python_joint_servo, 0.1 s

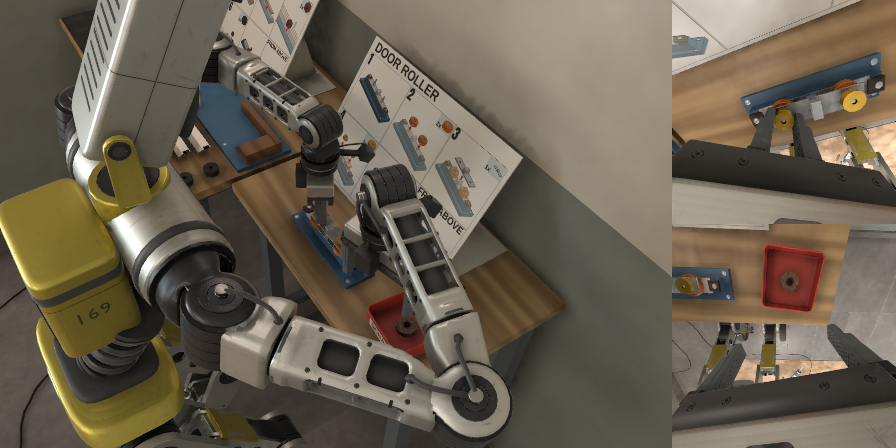R joints 81 56 -70 133 -84 103 63, 315 -193 162, -1 0 -100, 22 -98 0, 110. L joints 79 29 -89 110 80 -90 -132, 379 68 62, 0 0 -100, -55 -83 0, 24. Torso joints 351. Base. Camera -83 -646 970, 38 55 -74, 83 -56 1
right.servo_j([1.420, 0.984, -1.213, 2.314, -1.468, 1.800, 1.106])
right.gripper.move(0.110)
left.servo_j([1.385, 0.507, -1.545, 1.924, 1.398, -1.566, -2.310])
left.gripper.move(0.024)
torso.move(0.351)
base.move(0.000, 0.000, 0.000)

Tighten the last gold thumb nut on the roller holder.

left.servo_j([1.387, 0.509, -1.547, 1.928, 1.399, -1.565, -2.343])
left.gripper.move(0.000)
